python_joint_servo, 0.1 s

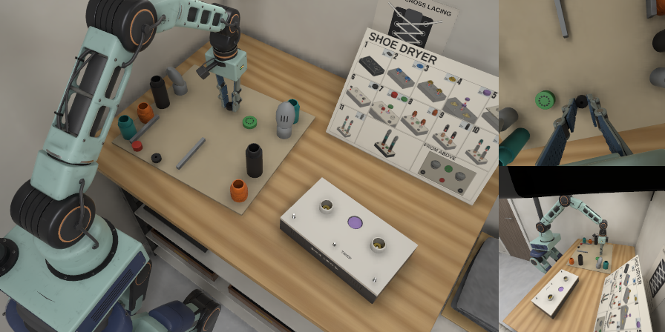R joints 0 46 2 82 -1 52 1, 611 11 840, 0 0 -100, -1 100 0, 25. Torso joints 305. Base. Camera -115 -528 1746, 49 33 -81, 52 -86 -4
arm.servo_j([0.000, 0.799, 0.027, 1.427, -0.021, 0.915, 0.020])
arm.gripper.move(0.025)
torso.move(0.305)
base.move(0.000, 0.000, 0.000)

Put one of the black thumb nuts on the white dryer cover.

arm.servo_j([0.014, 0.740, 0.033, 1.442, -0.023, 0.960, -0.005])
arm.gripper.move(0.015)
